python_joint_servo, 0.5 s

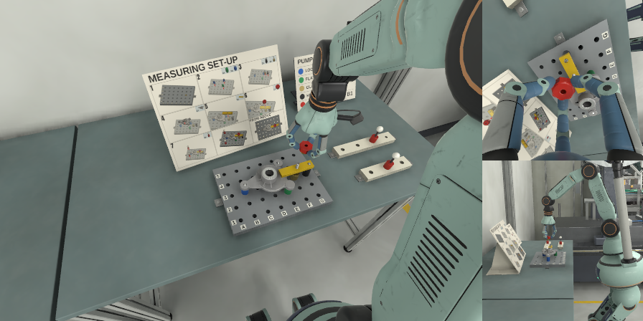R joints 16 7 113 3 49 -142, 396 -113 143, 5 -2 -100, -56 83 -4, 28, tips 0 -21 146, 19 11 146, -20 12 146. Torso joints 262. Base. Head -18 52. Camera 45 187 624, 59 -19 -79, -31 -95 0
arm.servo_j([0.276, 0.115, 1.978, 0.051, 0.856, -2.471])
arm.gripper.move(0.028)
arm.move_thumb(0.000, -0.021, 0.146)
arm.move_index(0.019, 0.011, 0.146)
arm.move_middle(-0.020, 0.012, 0.146)
torso.move(0.262)
base.move(0.000, 0.000, 0.000)
head.move(-0.311, 0.907)

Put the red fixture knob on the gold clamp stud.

arm.servo_j([0.237, 0.125, 2.025, 0.050, 0.844, -2.548])
arm.gripper.move(0.014)
arm.move_thumb(0.000, -0.007, 0.140)
arm.move_index(0.000, 0.003, 0.137)
arm.move_middle(-0.002, 0.001, 0.137)
head.move(-0.308, 0.907)
